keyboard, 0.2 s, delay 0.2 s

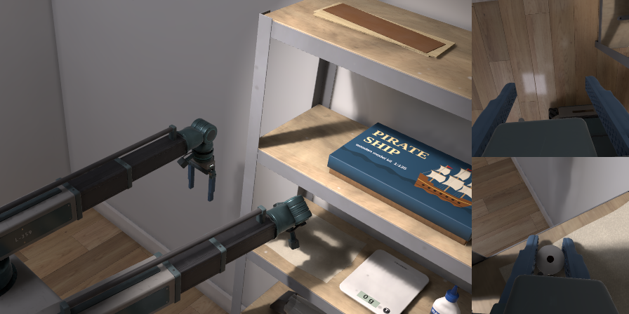R 185 1170 1334, -18 76 63, 96 0 27, 27. L -33 1227 1543, 0 100 0, 74 0 -67, 80. Camera 1993, 4 57 82, 100 -7 0

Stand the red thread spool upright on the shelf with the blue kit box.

R> d8 r10 s25 i3 e4 j1 x3
